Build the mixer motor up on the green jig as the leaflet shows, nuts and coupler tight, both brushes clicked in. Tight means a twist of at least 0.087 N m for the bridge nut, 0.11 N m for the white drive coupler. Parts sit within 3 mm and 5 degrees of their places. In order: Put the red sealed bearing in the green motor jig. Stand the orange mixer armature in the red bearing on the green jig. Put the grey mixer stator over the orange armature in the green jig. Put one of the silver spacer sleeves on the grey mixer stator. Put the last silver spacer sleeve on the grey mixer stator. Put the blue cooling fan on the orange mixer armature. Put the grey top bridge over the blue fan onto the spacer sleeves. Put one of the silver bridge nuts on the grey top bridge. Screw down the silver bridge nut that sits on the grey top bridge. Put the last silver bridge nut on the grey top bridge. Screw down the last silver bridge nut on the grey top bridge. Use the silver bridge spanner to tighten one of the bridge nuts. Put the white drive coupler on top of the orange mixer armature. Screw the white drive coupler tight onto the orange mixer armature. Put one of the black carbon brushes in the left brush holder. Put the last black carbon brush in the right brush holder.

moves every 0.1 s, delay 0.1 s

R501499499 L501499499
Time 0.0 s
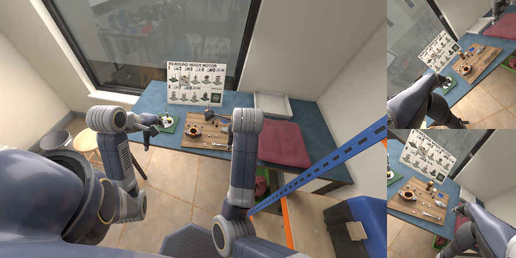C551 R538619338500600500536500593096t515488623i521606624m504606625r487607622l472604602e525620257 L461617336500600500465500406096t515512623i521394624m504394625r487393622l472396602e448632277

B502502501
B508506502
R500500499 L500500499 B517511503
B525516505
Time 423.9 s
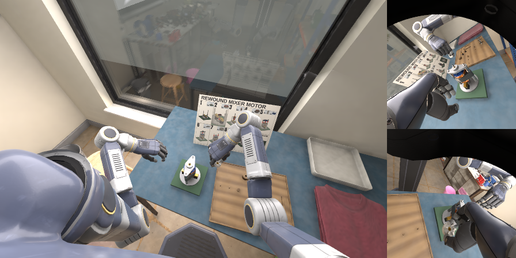C551 R524650324501600500411500454015t515525624i516566625m506545562r490542556l478542551e549620266 L459652329520598503403521488019t515470625i521436625m504435626r488435622l472433609e451634264

R455484500500484501500e485482520
R460486500500485501500
R465489499500486500500
R471492499500489500500
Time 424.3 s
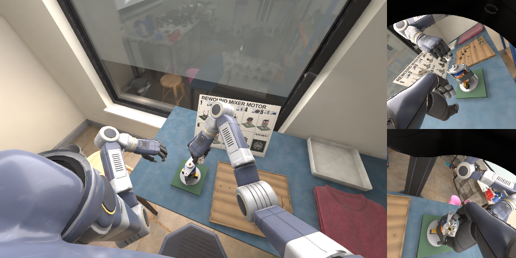C551 R505644324501600499425500434015t515525624i516566625m506545562r490542556l478542551e543612275 L459652329521598503403521488019t515470625i521436625m504435626r488435622l472433609e451634264

R477497499500491501500
R484502498500493501500
R493506499
R499507499
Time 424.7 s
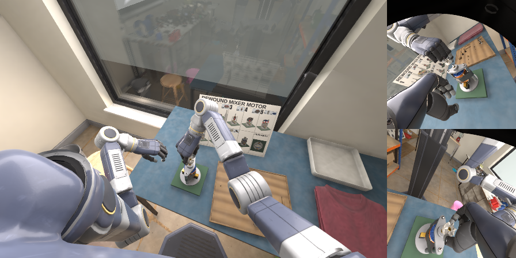C551 R496644324501600499434500425015t515525624i516566625m506545562r490542556l478542551e537606279 L460652329521598503403521488019t515470625i521436625m504435626r488435622l472433609e451634264

hold
hold
hold
R500500497501500500500
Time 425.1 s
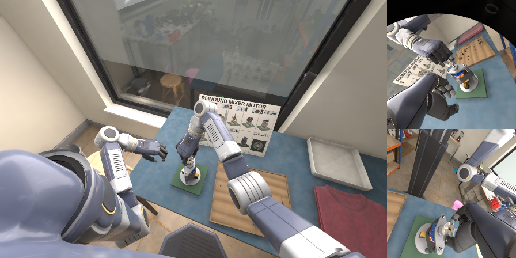C551 R495645325500600499434500425015t515525624i516566625m506545562r490542556l478542551e537606279 L460652329520598503403521488019t515470625i521436625m504435626r488435622l472433609e451634264

R500501496
R500502496501500500500
R501503497
hold
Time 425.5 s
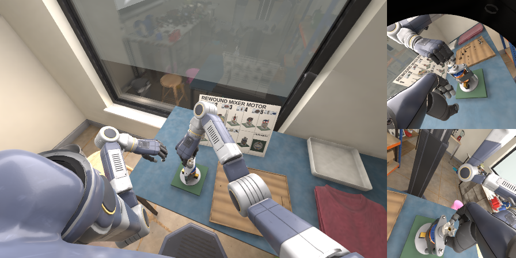C551 R495646324500600500434501425015t515525624i516566625m506545562r490542556l478542551e537607278 L460652329521598503403521488019t515470625i521436625m504435626r488435622l472433609e451634264

hold
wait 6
R501500498499500500500
hold
R501501499
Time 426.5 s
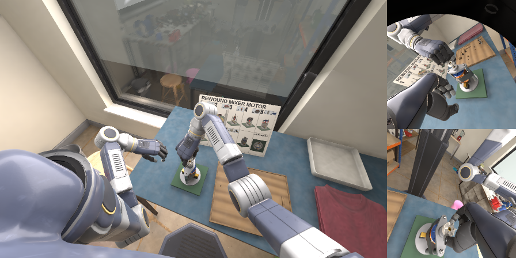C551 R495647324501600500434500425015t515525624i516566625m506545562r490542556l478542551e537608278 L460652329521598503403521488019t515470625i521436625m504435626r488435622l472433609e451634264

hold
R501501499
R501502498
R500503498
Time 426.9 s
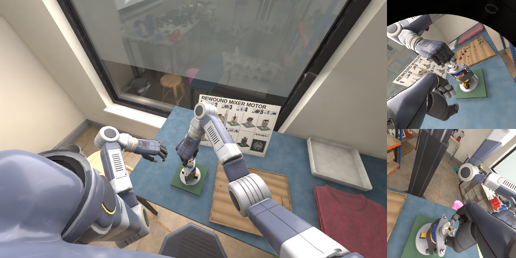C551 R496647324500600499434500425015t515525624i516566625m506545562r490542556l478542551e537608278 L460652329521598503403521488019t515470625i521436625m504435626r488435622l472433609e451634264

R501499499
R501497499
hold
hold
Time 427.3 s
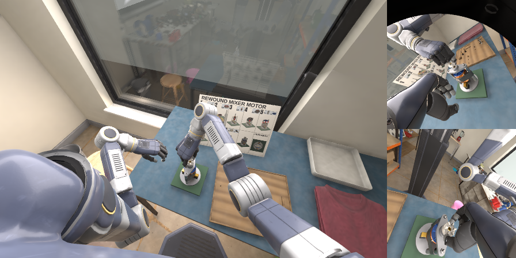C551 R496647324500600499434500425015t515526624i516566625m506545562r490542556l478542551e537608278 L460652329521598503403521488019t515470625i521436625m504435626r488435622l472433609e451634264

hold
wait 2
R500499498
hold
R499499498
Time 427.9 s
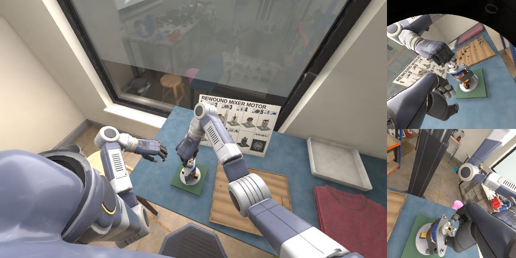C551 R495647324501600499434500425015t515526624i516566625m506545562r490542556l478542551e537608278 L460652329521598503403521488019t515470625i521436625m504435626r488435622l472433609e451634264

hold
hold
R500500499
R501501499
R501501498
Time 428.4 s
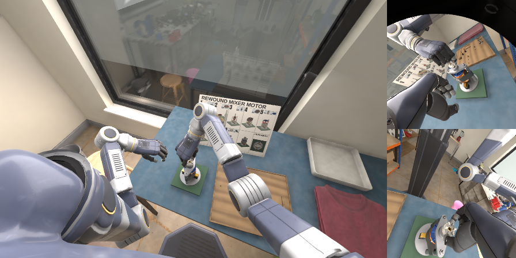C551 R495647324500600499434500425015t515526624i516566625m506545562r490542556l478542551e537608278 L460652329521598503403521488019t515470625i521436625m504435626r488435622l472433609e451634264

R501502498
R501501498
R501501498
R501502498
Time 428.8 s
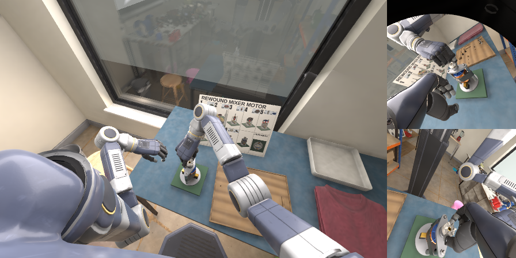C551 R495648323500600499434500425015t515525624i516566625m506545562r490542556l478542551e537608277 L460652329521598503403521488019t515470625i521436625m504435626r488435622l472433609e451634264

hold
hold
hold
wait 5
R500499499500507500500
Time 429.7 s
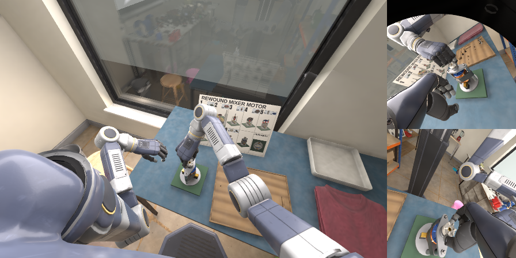C551 R495649323500600499434500425015t515525624i516566625m506545562r490542556l478542551e537608277 L460652329521598503403521488019t515470625i521436625m504435626r488435622l472433609e451634264

R500499499500513500500
R500499499501515501500
R500499499501516500500
R500499499500515500500
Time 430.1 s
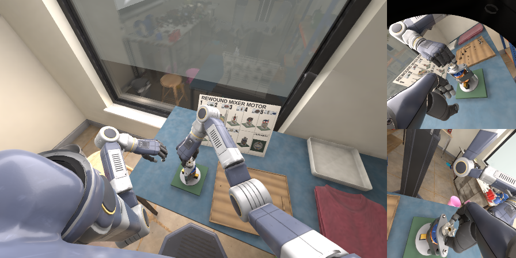C551 R495649323500600500423500436015t515525624i516566625m506545562r490542556l478542551e538611274 L460652329521598503403521488019t515470625i521436625m504435626r488435622l472433609e451634264

R500500499500513500500
R500500499500508500500
hold
hold
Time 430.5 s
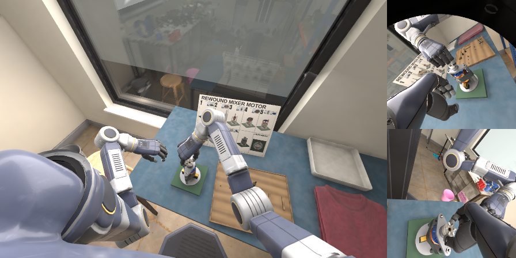C551 R495649324500600499412500452015t515525624i516566625m506545562r490542556l478542551e539615271 L459652329521598503403521488019t515470625i521436625m504435626r488435622l472433609e451634264

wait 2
Rt501506499i500493498
Rt499500500i500499500
Rt500499500i500502500
Rt500498500i500503500
Rt500497500i500504500
Rt500495500i500506500m500499503r500499502l500499501
Rm500499507r501497503l501498505
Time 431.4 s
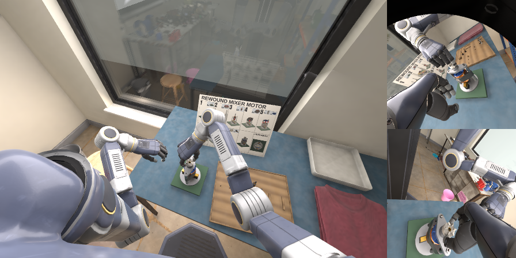C551 R495649324500600499412500452021t514521624i515570625m506545562r490542556l478542551e539615271 L460652329521598503403521488019t515470625i521436625m504435626r488435622l472433609e451634264

Rt501498500i500504500m500498508r500499506l500498503
Rm500499507r500499504l501498505
Rm500500505r500500503l500500503
R501496498r500500502
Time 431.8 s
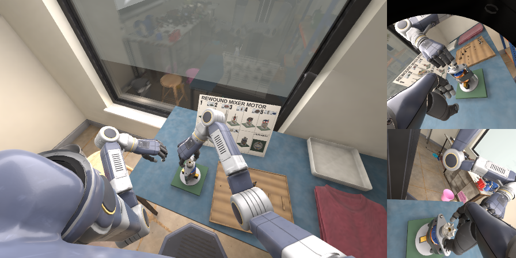C551 R495649324500600499412500452025t515518624i515574625m506543571r490540561l478540556e539615271 L460652329521598503403521488019t515470625i521436625m504435626r488435622l472433609e451634264

R501492498m500501502r500500502l500500502
R500491499500499500500i500501500r500500502
R500492500500498500500m500500501r500500502
R501494499500495500500r500500502l501500501
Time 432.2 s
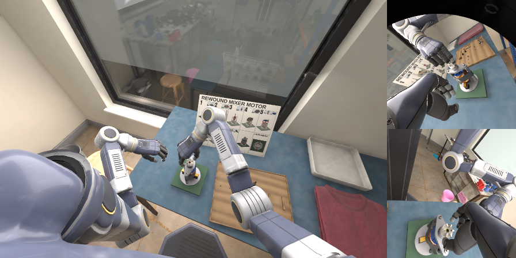C551 R495646324500600499413500451026t515518624i515575625m506544574r490540564l478540558e539614271 L460652329521598503403521488019t515470625i521436625m504435626r488435622l472433609e451634264

R501496498500492500500r500500502
R501497499501489500500
R501496499501487500500l500499501
R501496499500487500500
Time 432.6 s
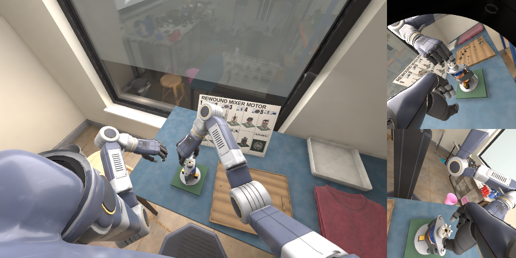C551 R495644324501600500421500439026t515518624i515575625m506543574r490540566l479540559e538612274 L460652329521598503403521488019t515470625i521436625m504435626r488435622l472433609e451634264

R501496499500488500500
R501497499500490500500
R501498499500492501500
R501498499500494501500
